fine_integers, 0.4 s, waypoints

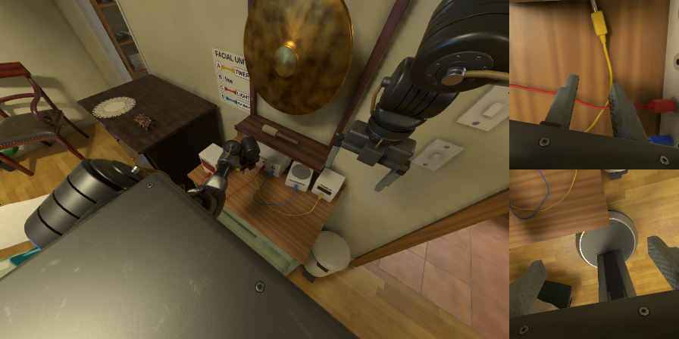R 457 9 467, 0 0 -100, 0 -100 0, 110. L 530 430 83, 6 21 -98, 96 -28 0, 34. Base. Camera 110 47 797, 49 38 -78, 61 -79 0
45707,930,46654,31413,4,-4,11000,52961,42968,8256,-23926,-18029,-2688,3383,0,0,0

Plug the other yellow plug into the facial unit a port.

45699,913,46655,31411,4,3,11000,54219,47972,5730,-19383,-22400,-2253,2983,1,0,-1
